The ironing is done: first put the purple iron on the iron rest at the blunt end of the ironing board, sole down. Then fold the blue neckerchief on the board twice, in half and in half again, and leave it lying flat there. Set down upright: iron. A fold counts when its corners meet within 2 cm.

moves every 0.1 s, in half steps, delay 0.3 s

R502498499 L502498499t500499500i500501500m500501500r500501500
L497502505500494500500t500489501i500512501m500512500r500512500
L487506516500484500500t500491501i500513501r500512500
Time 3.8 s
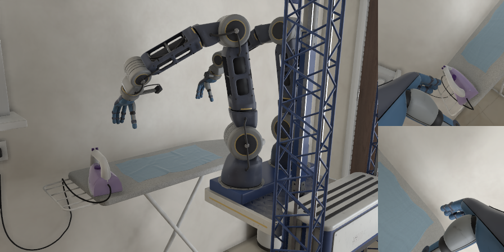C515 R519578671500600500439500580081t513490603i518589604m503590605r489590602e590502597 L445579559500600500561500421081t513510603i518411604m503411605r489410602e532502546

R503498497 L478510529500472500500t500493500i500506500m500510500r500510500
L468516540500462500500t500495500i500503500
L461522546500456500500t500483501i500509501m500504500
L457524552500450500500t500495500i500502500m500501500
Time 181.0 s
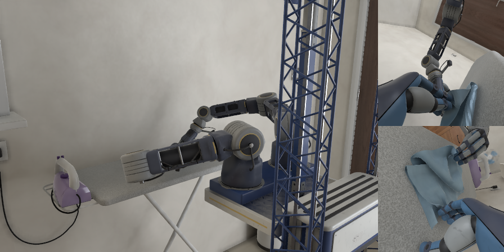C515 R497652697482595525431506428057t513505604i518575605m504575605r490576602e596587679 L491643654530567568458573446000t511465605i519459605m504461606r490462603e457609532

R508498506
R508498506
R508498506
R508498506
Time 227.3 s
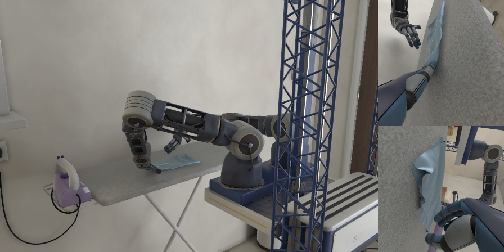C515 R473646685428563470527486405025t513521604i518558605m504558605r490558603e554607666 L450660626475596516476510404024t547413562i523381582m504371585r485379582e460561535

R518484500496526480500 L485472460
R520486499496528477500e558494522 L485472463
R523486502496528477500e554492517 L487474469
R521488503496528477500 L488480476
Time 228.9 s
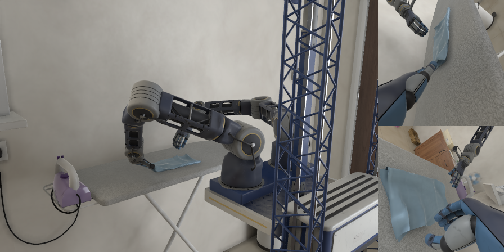C515 R491643690477597503440489421026t513520604i518559605m504559605r490559603e589589679 L444651615475596516476510403025t547413562i522380582m504371585r485379582e465554526

R510508502
R506508500
R506506500500500500500
R503504500
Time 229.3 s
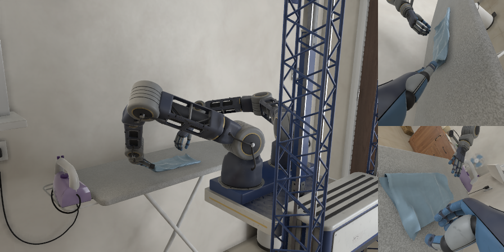C515 R494645691489599504428495430026t513520604i518559605m504559605r490559603e589586679 L444651615475596516476510404025t547413562i522380582m504371585r485379582e465554526

R502502499
hold
hold
R500508500498500501500i500499500r500499500
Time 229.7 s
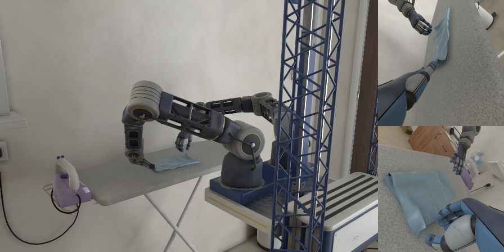C515 R495647691489599504428495431026t513520604i518559605m504559605r490559603e590587679 L444651615475596516476510403025t547413562i522380582m504371585r485379582e465554526

R497518500497500503500t500505499i500497499m500498499r500497500
R497520497497500503500t500504500i500496500m500496500
R499518496t500503500i500498500m500499500
R500514494t501507498i499496499m500498499
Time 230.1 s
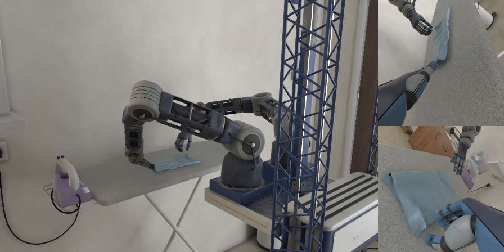C515 R494648691489599503428494431026t513520604i518559605m504559605r490558603e589588679 L444651615475596516476510403025t547413562i522380582m504371585r485379582e465554526

R502510496t500501500i500499500m500499500
R502508496t500504499i500497499m500498499r500495500
R503506497t500498501i500501501m500501501
R503502497t500504499i500497499m500499500
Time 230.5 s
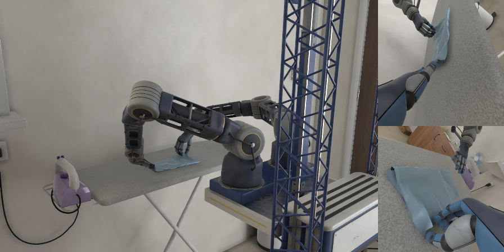C515 R494652691488599502428492431015t513527603i517554605m504556604r490556603e589591679 L444651615475596516476510403025t547413562i522380582m504371585r485379582e465554526

Rt500499500i500501500m500500501
Rt500504499i500498499m500498499
R502500499t501509498i500495499m500497499
hold
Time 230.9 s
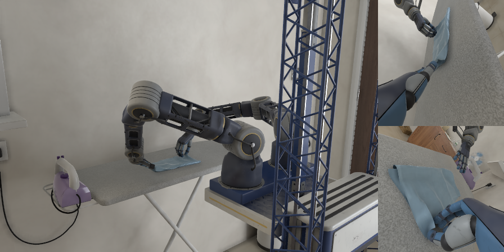C515 R494654690488599502428492431013t513528603i518553604m504555605r490551603e589592679 L444651615475596516476510403025t547413562i522380582m504371585r485379582e465554526

Rt501507498i500495499r500499500
Rt500501500i500498500m500499500r500498500
Rt499497501r500497500
R502498499t499496502i500500501
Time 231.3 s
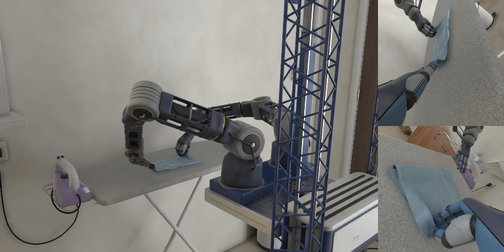C515 R494654690488599502428492431003t514536601i518549604m504552604r490551603e589592679 L444651615475596516476510403025t547413562i522380582m504371585r485379582e465554526

R500496500t499494502i500502501m500501501r500501500
R497490500t499491502i500506501m500504501r500506500
R494482500t499489502i500508501m500505501r500509500
R494478500t500491501
R496478498
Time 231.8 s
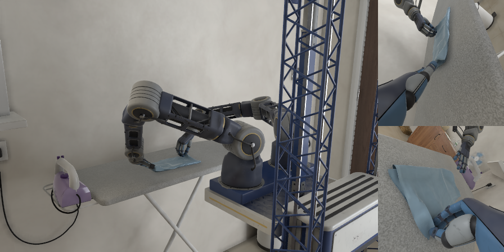C515 R494653691488599502428492431007t513532603i518550605m504552605r490549603e589591679 L444651615475596516476510403025t547413562i522380582m504371585r485379582e465554526

R500480497
R504486499
R508492501
hold
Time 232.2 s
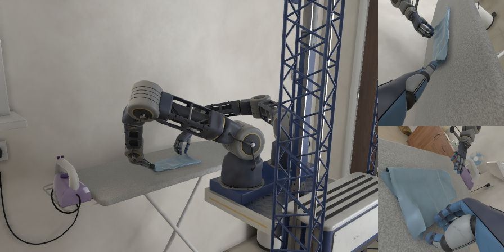C515 R493650691488599502428492431022t513522604i518557606m504556605r490557603e588589679 L444651615475596516476510403025t547413562i522380582m504371585r485379582e465554526

hold
hold
R502508499500500503500
R503518497498500504500
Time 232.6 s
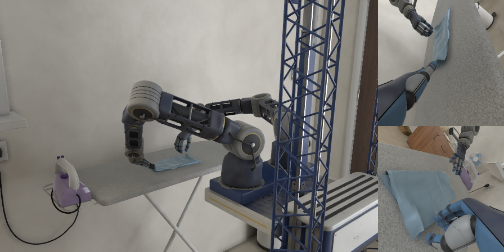C515 R493648691488599502428492431023t513522604i518557606m504557605r490557603e589588679 L444651615475596516476510403025t547413562i522380582m504371585r485379582e465554526

R503520495
R503516495
R502512496
R500508497e499514498
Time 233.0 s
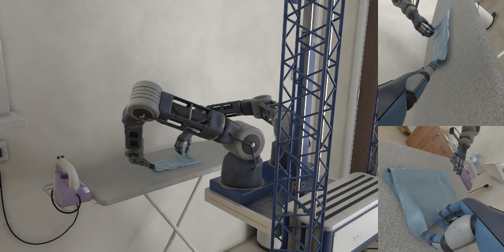C515 R494651690486599501429491431023t513521604i518557606m504557605r490557603e589591679 L444651615475596516476510403025t547413562i522380582m504371585r485379582e465554526

R500504497
hold
hold
R502502499
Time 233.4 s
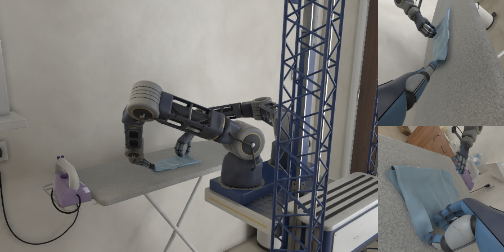C515 R493653690486599501429491431023t513521604i518557606m504557605r490557603e590592679 L444651615475596516476510403025t547413562i522380582m504371585r485379582e465554526

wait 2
R502502499495500504500
R503502500492500506500t500500501
R503504497494500505500
Rt500501501i500499500r500496500
R499506496497500503500t501507498i500495499m500497499r500493500
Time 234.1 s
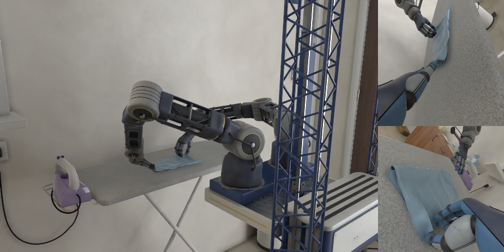C515 R494653690484599499429487431023t513522604i518557606m504557605r490557603e590594679 L444651615475596516476510403025t547413562i522380582m504371585r485379582e465554526

R496506493t501514496i500491498m500495499
R495506491495498504500t502518494i500490497m500494498
R495502491r500498499
R498498494t501507498i500495499m500497499r500498500 L503498497
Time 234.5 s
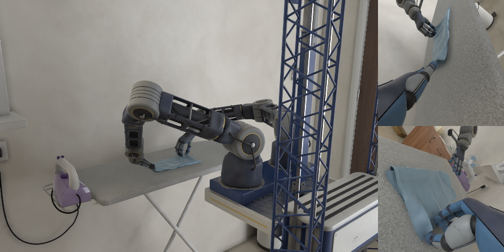C515 R494653690482598497429485432018t513524604i518554605m504555605r490552603e591595679 L444651615475596516476510403025t547413562i522380582m504371585r485379582e465554526

R498498494r500498500
Rt500505499m500498500r500498500
R499498496t500504499r500498500
Rt500499501i500499500m500500501r500498500
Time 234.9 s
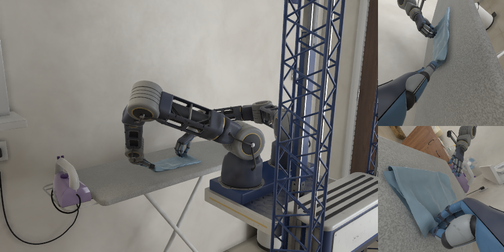C515 R492654688481598495429483431000t514536601i518548604m504549603r490549602e590597679 L445651615475596516476510403025t547413562i522380582m504371585r485379582e465554525

Rt500498501r500498500
Rr500498500
Rm500499500
Rt500501500
hold
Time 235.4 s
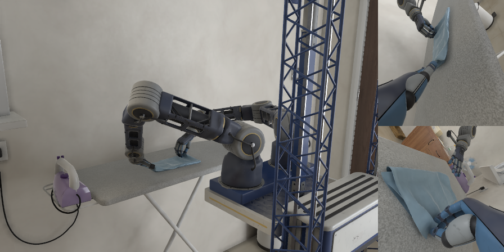C515 R492654688481598495429483431001t513534602i518547604m504549604r490546602e590596679 L445651615475596516476510403025t547413562i522380582m504371585r485379582e465554526

Ri500499500
Rr500499500
hold
Ri500498500
hold
Rt500501500
Rt500503499i499497499m500499500
Rt500505499i499496499m500498500r500499500
R502498499t501508497i499495498m500497499
R502496499t501509496i500494497m500497499
R500494500t501510496i500493497
R499494498t501505498i500496498m500501500r500502500
R496494498t500495501i500502500m500506501r500507500
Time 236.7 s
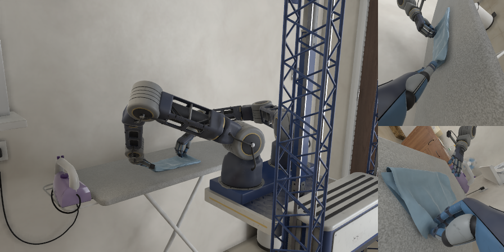C515 R492654688481598495429483431000t513535603i517547605m504546604r490543602e590596679 L445651615475596516476510403025t547413562i522380582m504371585r485379582e465554526

R495492497t500489502i500506501m500508502r500509500
R495492497t500488502i500507501m500507502r500508500
R497492500t500492502i500505501r500505500
R497490503t500497501
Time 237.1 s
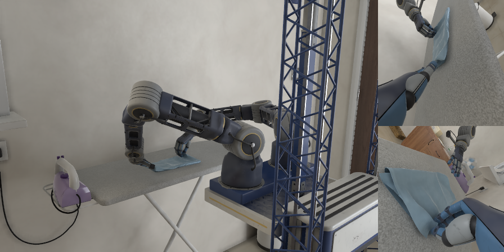C515 R491653688481598495429483431001t513534602i518548604m504548604r490548602e589596679 L445651615475596516476510403025t547413562i522380582m504371585r485379582e465554525

R497490503
R498490501
R500486500
R501484502t500497500i500503500m500503500r500503500
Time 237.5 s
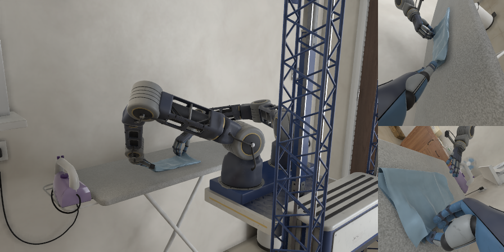C515 R490651688481598495429483431017t513525605i518554606m504553605r490554602e588595679 L445651615475596516476510403025t547413562i522380582m504371585r485379582e465554525

R503482503
R504480505m500503500r500503500
R508480506
R510486505
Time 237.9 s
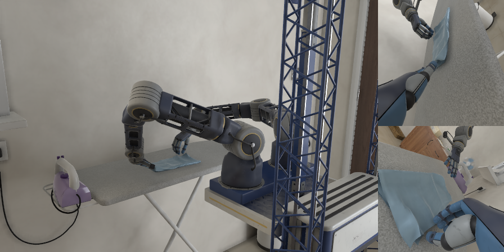C515 R490649689481598495429483431019t513523605i518555606m504555605r490556602e588593679 L445651615475596516476510403025t547413562i522380582m504371585r485379582e465554525

R507492502
R503496500
hold
hold
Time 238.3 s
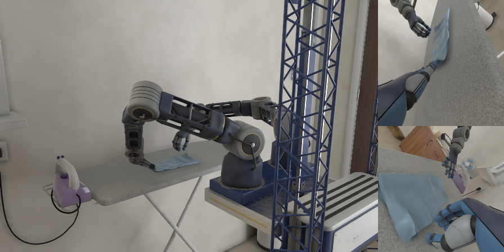C515 R491645690481598495429483431023t512522605i518557606m504557606r490558602e589592679 L445651615475596516476510403025t547413562i522380582m504371585r485379582e465554525

R504498499503508497500t500505500i500495500m500495500r500495500
R509498498508516494500t500506499i500497499m500498499
R512498498511522488500t500504500i500496500m500496500
R513498497514528483500t500506498i500497499m500498499
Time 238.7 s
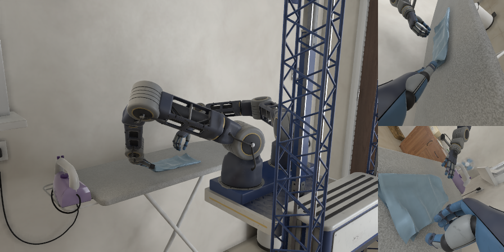C515 R491645690481598496429483432022t512522605i518557606m504557606r490558602e589592679 L445651615475596516476510403025t547413562i522380582m504371585r485379582e465554525

R513498497514532480500t500500501i500499500m500498500e504432492
R514498498514532480500t501505498i500497499
R514500498516530481500t500498500i500501500m500501500
R513500497516530481500t500498500m499500500
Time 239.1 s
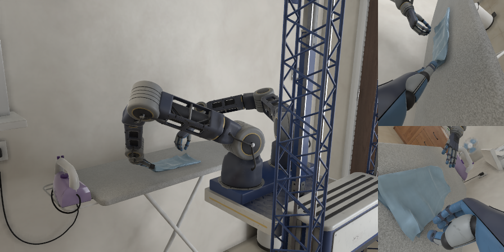C515 R494645691494599509414500448011t513529604i518551605m504552605r490553602e592578678 L445651615475596516476510403025t547413562i522380582m504371585r485379582e465554525

R510502497513530481500i500501501
R510502499513528484500
R510502499509518489500
R507500499505508496500
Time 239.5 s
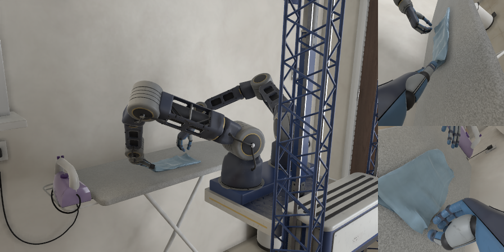C515 R497646691510598518407515467012t513528604i518552605m503553605r490553602e588565675 L445651615475596516476510403025t547413562i522380582m504371585r485379582e465554526

hold
hold
R502498499
hold
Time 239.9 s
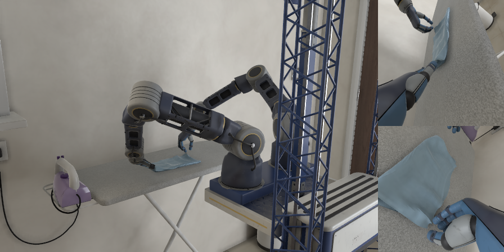C515 R499647691518596522405523479013t513527604i518552606m503552605r490553602e582555670 L445651615475596516476510403025t547413562i522380582m504371585r485379582e465554526

hold
R503504497500500506500
R506508498496500511500
R504510499
R500510500500500503500
R501510502
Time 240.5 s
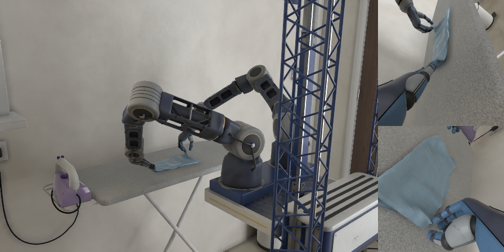C515 R499648691514597520404519479013t513527604i518552606m503552605r490553602e584556671 L445651615475596516476510403025t547413562i522380582m504371585r485379582e465554526

R503510503
R500510503
R500510503
R501508502
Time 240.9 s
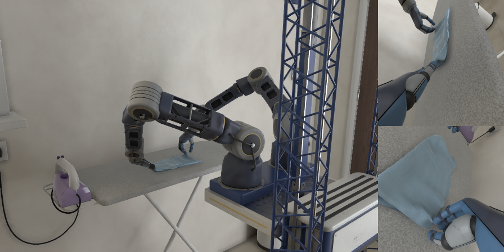C515 R499650691513597520404518479013t513527604i518552606m503552605r490553602e584558672 L445651615475596516476510404025t547413562i522380582m504371585r485379582e465554526

R503506500
R502502499
R502502499
hold
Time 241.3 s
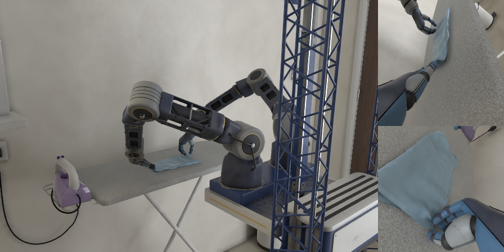C515 R499653692513597520404518479012t513527604i518552606m503552605r490553602e584560672 L445651615475596516476510403025t547413562i522380582m504371585r485379582e465554526

R502500499i500501500
hold
Ri500502500
hold
R502496499
R502494499
R502492499
R500490497
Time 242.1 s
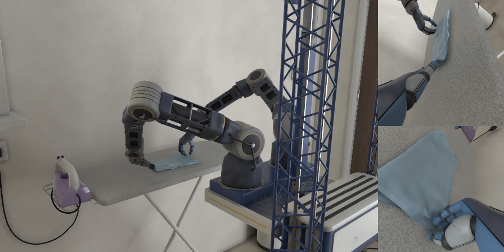C515 R499653692513597520404518479012t513527604i517551605m503552605r490553602e584560672 L445651615475596516476510403025t547413562i522380582m504371585r485379582e465554526

R500488497i500499500
R500484497
R499482498
R499480498500500503500t500498500i500502500m501502500r500502500
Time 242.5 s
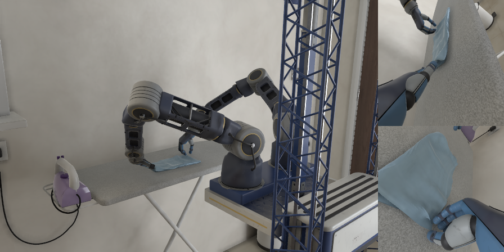C515 R499651692513597520404518479013t513527604i518552605m503552605r490553602e584559672 L445651615475596516476510403025t547413562i522380582m504371585r485379582e465554526

R496484498496498508500
R493488495494496515500r500501500
R492494494491496521500
R489496493491496523500
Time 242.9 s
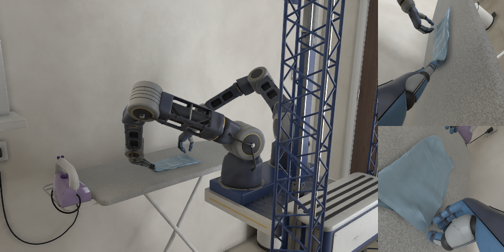C515 R498648692510598519403515478015t512526604i518553605m504554605r490554602e586558672 L445651615475596516476510404025t547413562i522380582m504371585r485379582e465554526

R490496495492496522500
R493496495494496518500
R497498497
R499498498498498504500
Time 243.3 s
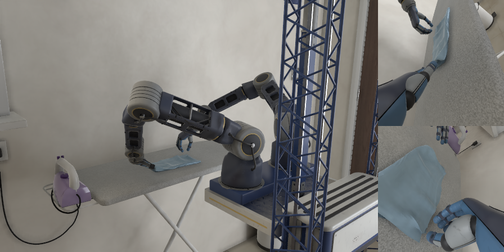C515 R495647691496599514403500475017t512525604i518554605m504554605r490554602e591564675 L445651615475596516476510403025t547413562i522380582m504371585r485379582e465554525

R500498500498500501500
hold
hold
R505500496500498500500t500493500i500507500m500506500r500507500
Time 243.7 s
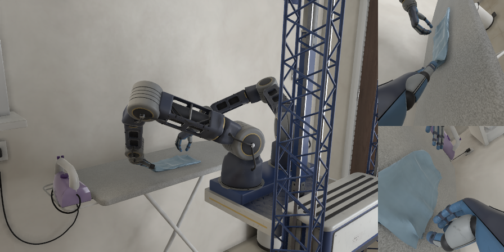C515 R494647690490599511404493474017t512525604i518554605m504554605r490554602e595570676 L445651615475596516476510404025t547413562i522380582m504371585r485379582e465554526

R505502496500496503500t500491500i500509500m500509500r500509500
R506504498500494506500
R506504498500494506500
R506506498498494504500
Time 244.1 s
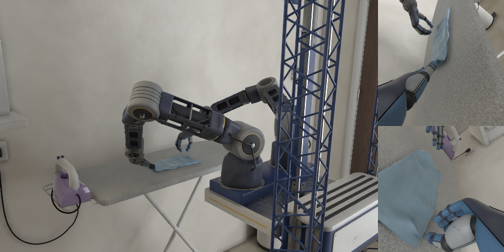C515 R494647690489599511404493473023t512522604i518557605m504557605r490558602e596570676 L445651615475596516476510404025t547413562i522380582m504371585r485379582e465554526

R504506499498494504500
R503506497498494504500
R503504497498496504500
R502502499
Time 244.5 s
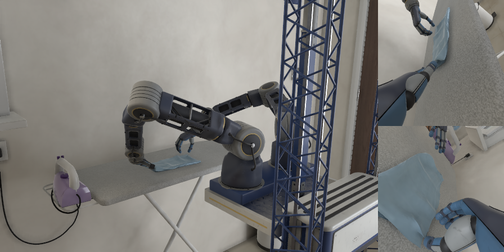C515 R495649690485598509406488468034t512516604i518563605m504563605r490563602e599577678 L445651615475596516476510403025t547413562i522380582m504371585r485379582e465554525

hold
hold
hold
R499506498502500496500e493506501
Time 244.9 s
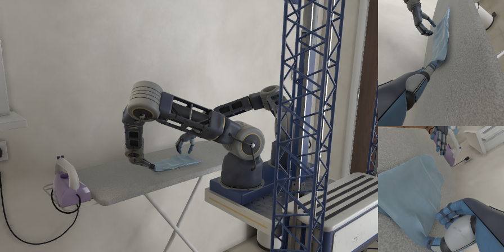C515 R495650690483598508407486467034t512516604i518563605m504563605r490563602e600579678 L445651615475596516476510403025t547413562i522380582m504371585r485379582e465554525

R499512498503500495500e486506502
R499514498502500496500e487502500
R500512500
R500510497502500499500
R502506499502500496500
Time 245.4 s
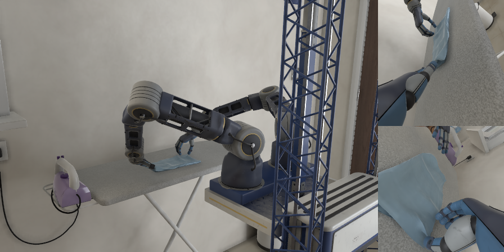C515 R495652690485598509406489467034t512516604i518563605m504563605r490563602e599580678 L445651615475596516476510403025t547413562i522380582m504371585r485379582e465554526

R502504499
R502504499
Rt501499501
Rr500497500
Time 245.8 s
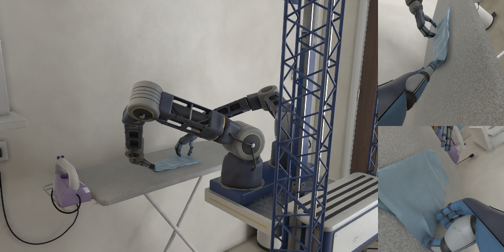C515 R494653690488599510406492467034t512516604i518563605m504563605r490563602e597579678 L445651615475596516476510403025t547413562i522380582m504371585r485379582e465554526

R500504497500502503500t501506500i500497500m500498500r500495500
R499504496500506503500t501513498i500493499m500496499r500495500
R498506494500506503500t502518496i500490498m500495499
R498504494498506504500t502517496i500491498m500495499r500497500
R498502494498508504500t502511497i500494499m500495500r500496500
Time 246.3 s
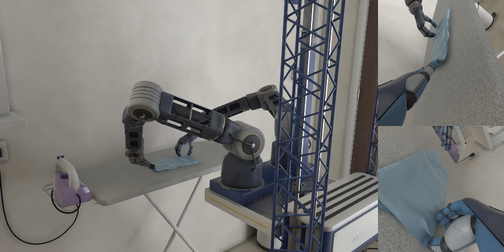C515 R494653690487599510406491468033t512516605i518561605m504562605r490560602e597578678 L445651615475596516476510403025t547413562i522380582m504371585r485379582e465554526

R499498496500508503500i500495500m500496500r500496500
Rt500499501i500499500r500496500
Rt499494503i500502501r500496500
Rt499493503m500500501
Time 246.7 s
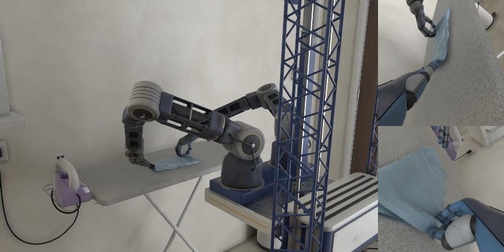C515 R493654689486598510404489473008t514534601i518552603m504557604r490556602e596577678 L445651615475596516476510403025t547413562i522380582m504371585r485379582e465554526

Rr500497500
Rt500497501i500500501m500499501
R502500499
R502500499500502503500t500497501r500499500
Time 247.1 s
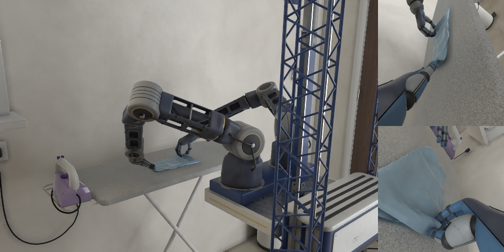C515 R493654689486598511404489474010t513531603i518552604m504555605r490550602e596575678 L445651615475596516476510403025t547413562i522380582m504371585r485379582e465554526

R504500499496502514500r500498500
R507500502492504528500m500499500
R511502504490506535500t500497501r500501500
R513504502491506536500t500496501
R513504502493506538500t500502500i500497499m500498499r500499500
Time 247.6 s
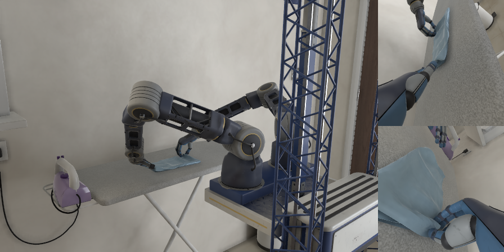C515 R493654689482598510404484475010t513531603i517552605m504553605r490549602e598578678 L445651615475596516476510404025t547413562i522380582m504371585r485379582e465554526

R511504504493504538500t501507498i500493498m500496498
R508504504493504535500t501510496i500492497m500496498
R507502502495506531500t501509497i500493498m500496499r500499500
R506500500498504520500
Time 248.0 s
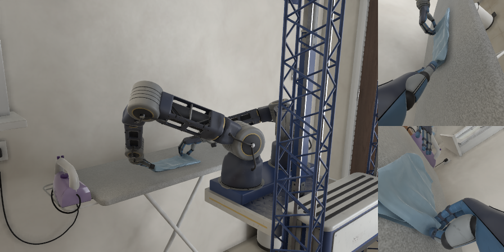C515 R495653689457590505411458481007t513533602i517551605m504552605r490549602e613598678 L445651615475596516476510403025t547413562i522380582m504371585r485379582e465554525

R503498500t500502500i499496499m500500501r500499500
Rt500499501i499497500r500498500
hold
Ri500496499r500498500
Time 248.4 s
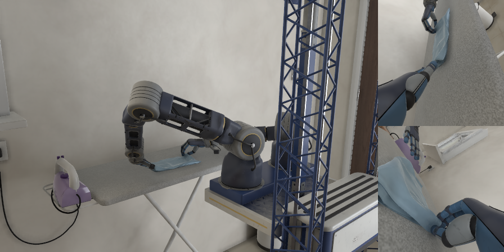C515 R495654690439579503422440486000t513537602i518549605m504547603r490547602e621622671 L445651615475596516476510404025t547413562i522380582m504371585r485379582e465554526

Rt500501500m500499500
Rt500502500i500496499
Rt501504499i500495498m500498500
Rt500502499r500499500
